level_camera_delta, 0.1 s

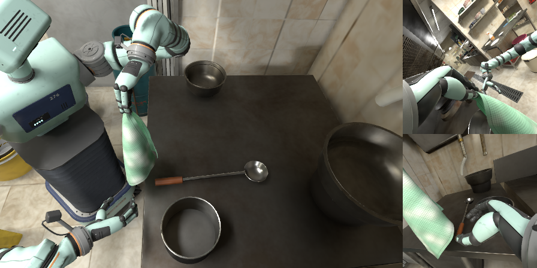R -167 629 223, 6 46 89, 100 0 -7, 42, tips 13 12 105, 17 67 105, 3 67 105. L -147 428 373, -11 93 -36, 20 38 91, 0, tips 13 -34 105, 20 -41 105, 4 -37 104. Camera 1613, 6 81 59, 100 -7 0

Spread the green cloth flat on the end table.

R498500504500506500499t500500499i501500501m500501501 L503499504496484493500t502480492i496511495m501504498
